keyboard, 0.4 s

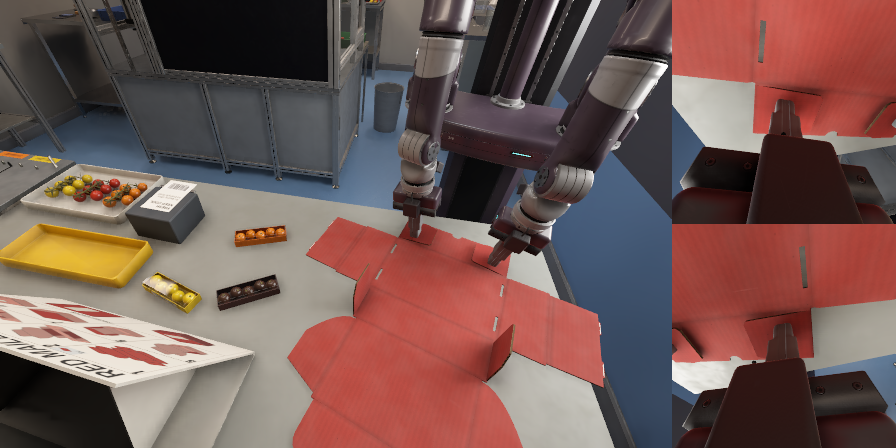R 195 507 530, 15 99 -2, -86 14 49, 0. L 353 507 441, -10 99 11, -86 -14 49, 0. Base. Camera 527, 0 68 74, 100 0 0

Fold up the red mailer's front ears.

R> a16 r39 w8 L> d16 r39 s10
